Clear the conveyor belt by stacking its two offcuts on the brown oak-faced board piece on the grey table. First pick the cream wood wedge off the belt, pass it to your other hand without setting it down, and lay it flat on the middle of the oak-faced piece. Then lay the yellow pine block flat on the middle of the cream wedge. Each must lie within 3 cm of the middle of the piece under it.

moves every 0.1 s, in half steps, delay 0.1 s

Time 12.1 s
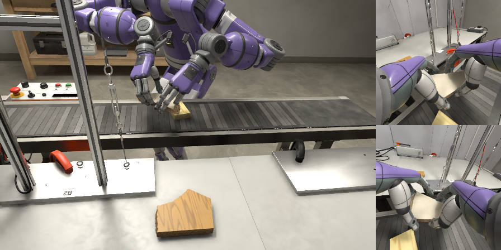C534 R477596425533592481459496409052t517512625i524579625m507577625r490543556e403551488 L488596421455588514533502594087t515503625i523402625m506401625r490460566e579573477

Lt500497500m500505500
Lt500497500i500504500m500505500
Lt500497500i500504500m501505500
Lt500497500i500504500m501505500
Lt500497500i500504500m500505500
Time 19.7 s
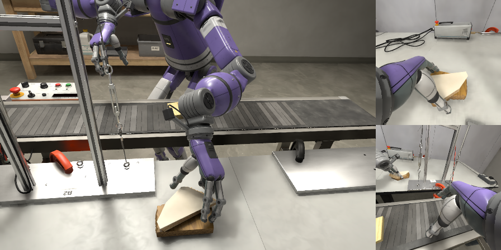C534 R444579444533592481459496409096t515490624i524603625m507603626r490540566e372541514 L506615341465588467434502575096t515510623i524397625m506390625r490460564e545580441

L500498500m500503500r500500501
L500486500
L500472503500502500500
L500456520500512497500
L499448543498526496500t500499500i500501500m500501500
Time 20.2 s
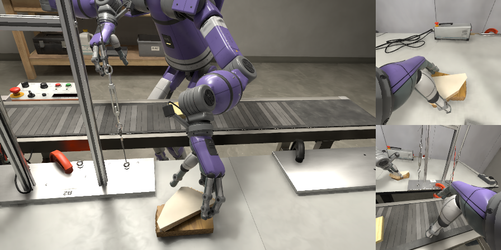C534 R444579444533592481459496409096t515490624i524603625m507603626r490540566e372541514 L506612341465588467434502575096t515509624i524397625m506397625r490460566e546579440

L496462571497542493500
L494484591500554490500t500499501m500502500
L490496601500560490500i500498499e586456554
L487498604500562490500t500498501i500496499m500502500e572470561
L489500605500562490500t500496501i500495498e556484562
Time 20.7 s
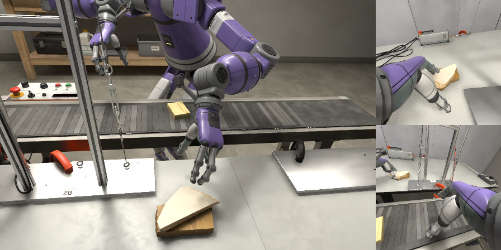C534 R444579444533592481459496409096t515490624i524603625m507603626r490540566e372541514 L505604361461590480468508595093t515508624i523402627m506398625r490460566e566569450

L491498599500560490500t500490502i500498500m500504501r500500498
L491498602500562490500t500499500i500500499m500501500r500500501
L491498602497562490500t500496501i501500500m500504500r500500499
L490498601497562490500t500504499i500498499m500500499r500500501
L490498601500560490500t499500500i500501500m500501500
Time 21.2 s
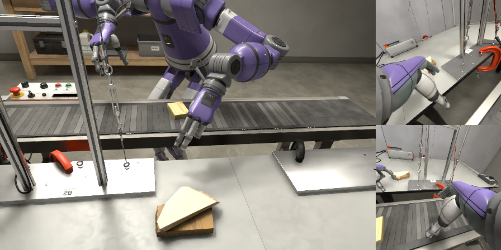C534 R444579444533592481459496409096t515490624i524603625m507603626r490540566e372541514 L502603389465594499525510596087t515503625i524400626m506402625r490460566e578568467

L490498601500560490500t500492501i500505501m500504500r500500499
L490500603500562490500t500500499i500503499m500501500r500500501
L489498605500562490500t500497500i500502500m500503500r500500499
L488498602500560490500t500506498i500497499m500499500r500500501
L490506603500558490500t500503499i500499500m500499500
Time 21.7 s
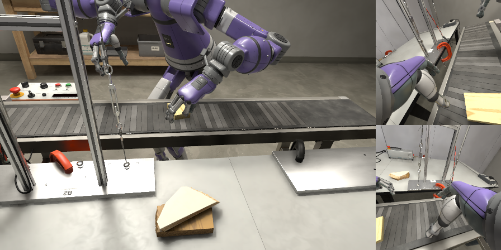C534 R444579444533592481459496409096t515490624i524603625m507603626r490540566e372541514 L499603417478597513573507568081t515500625i524404626m506405625r490460566e582567477

L490514603500552490500i500501500
L492520580500534493500
L496526551501516498500
L498518523
L499506509
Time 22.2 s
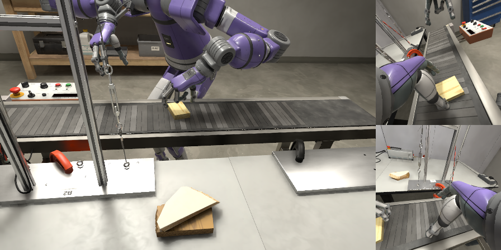C534 R444579444533592481459496409096t515490624i524603625m507603626r490540566e372541514 L498607439491598518593502537085t515503624i524404626m506404625r490460566e584567482

hold
hold
L500508500
L500516500
L501526498501500498500
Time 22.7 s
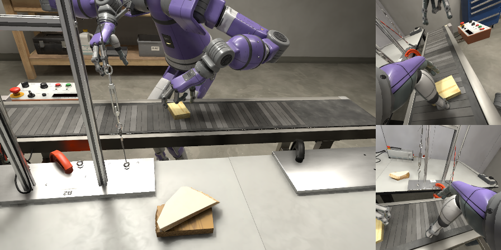C534 R444579444533592481459496409096t515490624i524603625m507603626r490540566e372541514 L497608441490598518593502536085t515503624i524404626m506404625r490460566e584567483

L501532498
L500528500
L500518500
L500510500
hold
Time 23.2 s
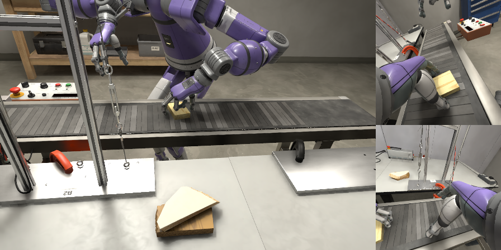C534 R444579444533592481459496409096t515490624i524603625m507603626r490540566e372541514 L498615441491598519593501536085t515503624i524404626m506404625r490460566e584568483

hold
hold
Lt500495500i500504500m500505500
hold
Lt500495500i500504500m500505500
Lt500495500i500504500m500505500
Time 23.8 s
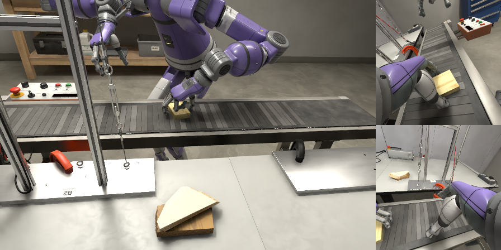C534 R444579444533592481459496409096t515490624i524603625m507603626r490540566e372541514 L498615440491598519593501536076t515499624i524407626m506408625r490460566e584568483

Lt500495500i500504500m500505500
Lt500495500i500504500m500505500
Lt500495500i500504500m500505500
Lt500495500i500504500m500505500
Lt500496500i500504500m500505500
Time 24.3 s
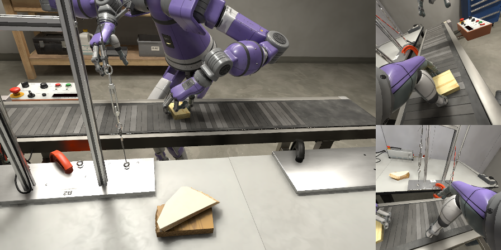C534 R444579444533592481459496409096t515490624i524603625m507603626r490540566e372541514 L498615441491598519593501536064t515492624i524413626m506415625r490460566e584568483

Lt500496500i500504500m500505500
Lt500496500i500504500m501500500
Lt500501500i500505500m500499500
hold
Lt500491499m500505499r500500499
Lt502472495i499510498m500513497r500500497
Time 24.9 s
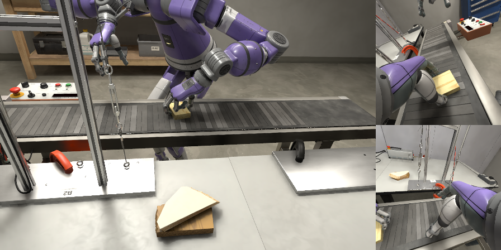C534 R444579444533592481459496409096t515490624i524603625m507603626r490540566e372541514 L498615440491598519593501536057t515490624i524419626m506418625r490460566e584568483

Lt503458489i498518497m499519495
Lt504456487i498521496m499521494r500500497
Lt504456486i498524495m499524493r500500497
Lr500500497
L500492500r500500497
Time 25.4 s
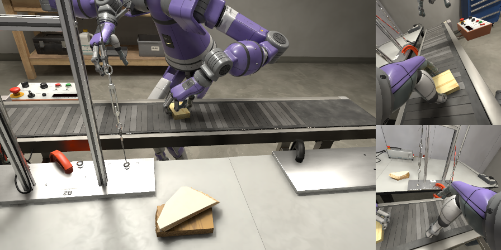C534 R444579444533592481459496409096t515490624i524603625m507603626r490540566e372541514 L498615441491598519593501536052t515486624i523419625m506420625r490460562e584568483

L500478500r500499497
L501460491500498500500
L502442477500494500500r500499498
L502442452500488500500
L504464422500480500500r500499498
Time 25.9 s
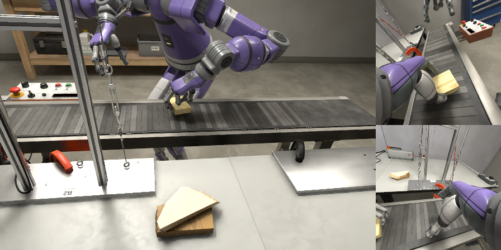C534 R444579444533592481459496409096t515490624i524603625m507603626r490540566e372541514 L498607438491598519592502538052t515486624i523420625m506420625r490459558e584567481

L505484400500474500500
L506494396500472500500
L506498396500472500500
L506498396500474500500e486462443
L508498393498472499500e483454441
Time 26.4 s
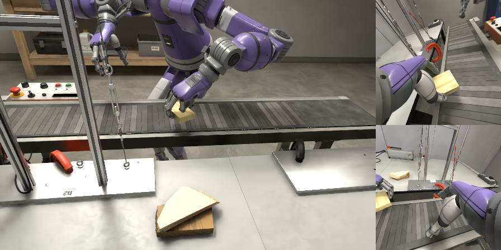C534 R444579444533592481459495409096t515490624i524603625m507603626r490540566e372541514 L499602414487598517582501558052t515486624i523420625m506420625r490458556e581562467

L507498397498472499500
L506496396497472500500
L505498393497472500500
L507498394497472500500
L507498394498472499500
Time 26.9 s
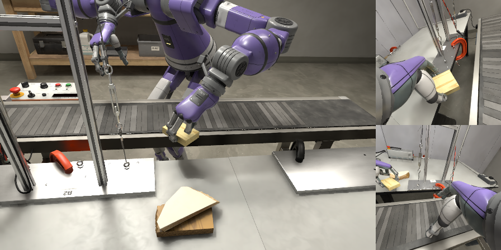C534 R444579444533592481459495409096t515490624i524603625m507603626r490540566e372541514 L500601385483598513565501576052t515486624i523420625m506420625r490458556e574548451

L507498397498472499500
L508498393498472499500
L507502397498474499500
L506504399497474500500
L505514410497478500500
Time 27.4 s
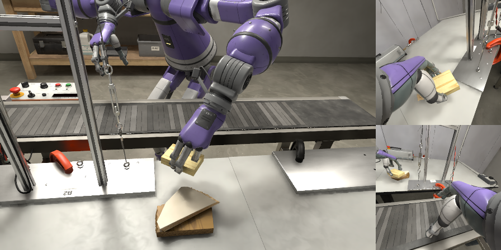C534 R444579444533592481459495409096t515490624i524603625m507603626r490540566e372541514 L502600357480598509543501590052t515486624i523420625m506420625r490458556e557529435

L504526422498484499500t503456485r500499500
L503534441
L503530465498496499500
L504520483
L502508494
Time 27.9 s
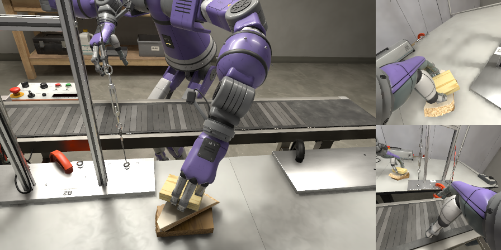C534 R444579444533592481459496409096t515490624i524603625m507603626r490540566e372541514 L502606339479598506532501595052t515486624i523420625m506420625r490457556e540535426

L501504498
L500502500498500499500
hold
hold
L500502500
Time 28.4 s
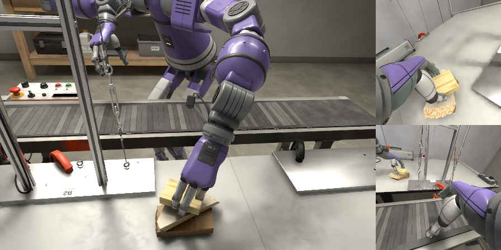C534 R444579444533592481459496409096t515490624i524603625m507603626r490540566e372541514 L503607338480598505532502595052t515486624i523420625m506420625r490457556e539536425

L500506500
L503510500
L503510500
L500510500
L500510500
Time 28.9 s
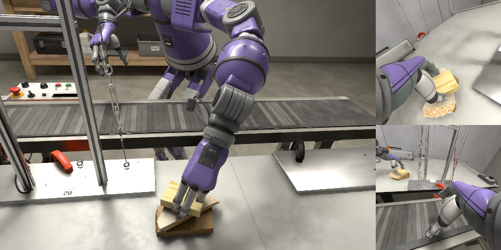C534 R444579444533592481459496409096t515490624i524603625m507603626r490540566e372541514 L503609338480598505532502595052t515486624i523420625m506420625r490457556e539537425

L500510500
L500510500
L500508500t501476496i500512499m500512498
L500500500t500500501i500500501m500501500
Lt500501500i500499500m500499500
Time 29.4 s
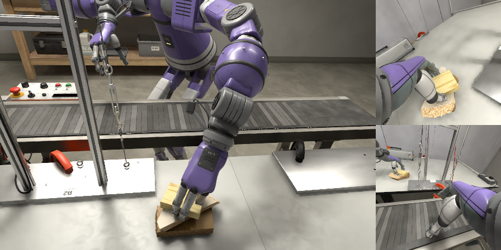C534 R444579444533592481459495409096t515490624i524603625m507603626r490540566e372541514 L503610338480598505532502595053t515487624i523419625m506420625r490457556e538539425

Lt500501500i500498500m500498500
Lt500500499i500498499
Lt500501500i500497500m500498500
Lt500509499i500492500m500492500r500502504
Lt500512500i500488500m500487500r500501505
Lt500513500i500487500m500486500r500501505
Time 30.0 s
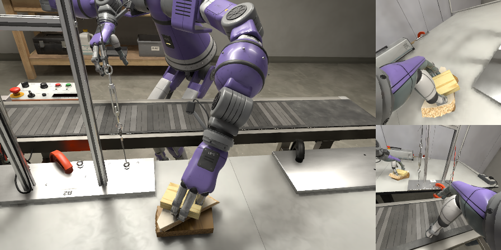C534 R444579444533592481459496409096t515490624i524603625m507603626r490540566e372541514 L503611338480598505532502595063t515492624i523414626m506415625r490457557e539539425

Lt500507500i500492500m500492500r500501505
Lt500502500i500499500m500498500r500501505
Lm500501500
hold
hold
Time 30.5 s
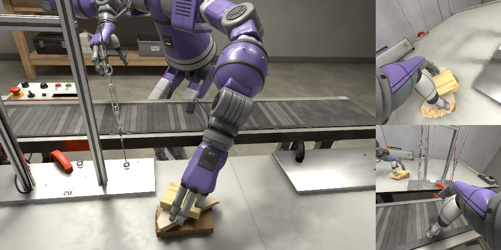C534 R444579444533592481459496409096t515490624i524603625m507603626r490540566e372541514 L503610338480598505532502595085t515503624i523404626m506403625r490459565e539539425

L500484500r500501500
L500466503t500501500i500499500m500499500
L500444514
L502430531t500502500i500497500m500498500
L505432555t500504500i500496500m500496500
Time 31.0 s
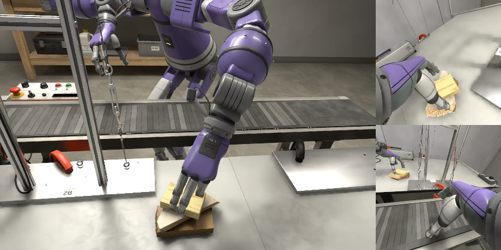C534 R444579444533592481459496409096t515490624i524603625m507603626r490540566e372541514 L503604339480598505532502595087t515504624i523403626m506402625r490460566e542534426

L506440578t500502500i500498500m500498500
L506452588t501505499i500496499m500494500
L506456588t501501500i500499500m500498500e586524559
L503464571t500505499i500495499m500495500e568550549
L501474550
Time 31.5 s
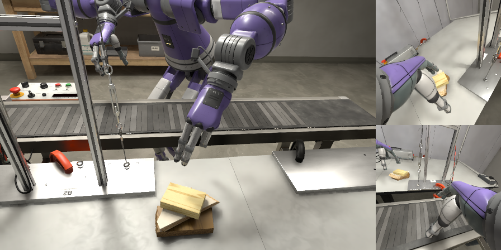C534 R444579444533592481459496409096t515490624i524603625m507603626r490540566e372541514 L504587360480598504532503595096t515509624i523397625m506397625r490460566e563527440

L500486527
hold
L502500504
hold
L500500500
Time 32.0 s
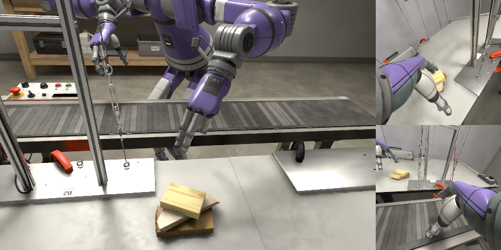C534 R444579444533592481459496409096t515490624i524603625m507603626r490540566e372541514 L505584365480598505532502595096t515513623i523394624m506394626r490460566e569536445

hold
hold
hold
hold
hold
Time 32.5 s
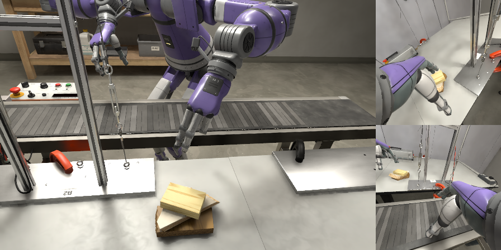C534 R444579444533592481459496409096t515490624i524603625m507603626r490540566e372541514 L505584365480598505532502595096t515513623i523394624m506394626r490460566e569536445

hold
hold
hold
hold
hold
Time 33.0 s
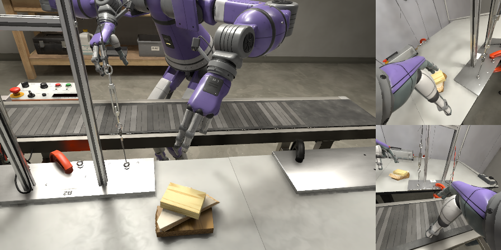C534 R444579444533592481459496409096t515490624i524603625m507603626r490540566e372541514 L505584365480598505532502595096t515513623i523394624m506394626r490460566e569536445

done
